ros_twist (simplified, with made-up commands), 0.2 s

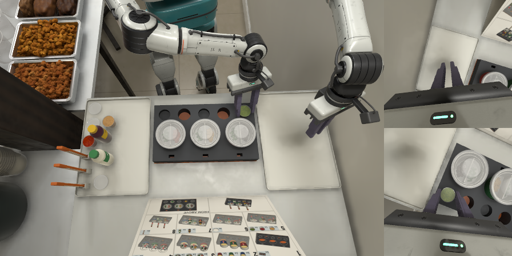R 535 95 71, 34 -1 -94, -2 -100 0, 45. L 694 240 167, 26 4 -97, 15 -99 0, 16. Camera 762 -165 807, -29 7 -96, 30 95 -2

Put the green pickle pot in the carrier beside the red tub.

right_twist: {linear: {x: 0.001, y: -0.002, z: -0.010}, angular: {x: 0.00, y: 0.00, z: 0.00}}
right_gripper: {position: 0.060}
left_twist: {linear: {x: 0.000, y: 0.000, z: 0.000}, angular: {x: 0.00, y: 0.00, z: 0.00}}
left_gripper: {position: 0.016}
